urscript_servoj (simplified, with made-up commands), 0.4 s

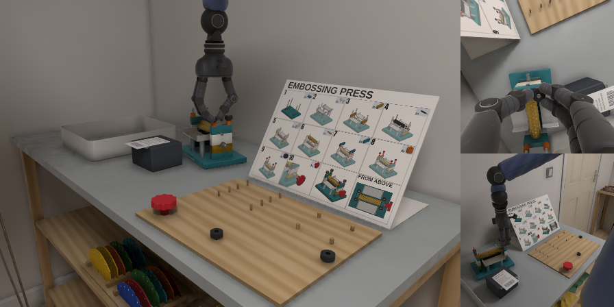R joints 86 21 -111 92 -68 -4 1, 762 -45 161, -1 1 -100, -94 35 1, 11, tips 0 -18 175, 15 12 177, -15 18 178. Torso joints 926. Base. Camera 107 -975 389, 58 76 -29, 79 -61 0
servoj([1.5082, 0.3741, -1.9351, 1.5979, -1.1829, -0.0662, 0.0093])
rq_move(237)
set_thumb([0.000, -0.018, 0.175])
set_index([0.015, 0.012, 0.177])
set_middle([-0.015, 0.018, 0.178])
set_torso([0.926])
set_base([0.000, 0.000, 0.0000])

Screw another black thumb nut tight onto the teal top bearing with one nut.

servoj([1.4516, 0.3948, -1.8394, 1.5946, -1.2514, -0.1169, 0.7755])
rq_move(255)
set_thumb([0.000, 0.008, 0.161])
set_index([0.015, -0.007, 0.168])
set_middle([-0.015, -0.006, 0.168])
set_torso([0.924])
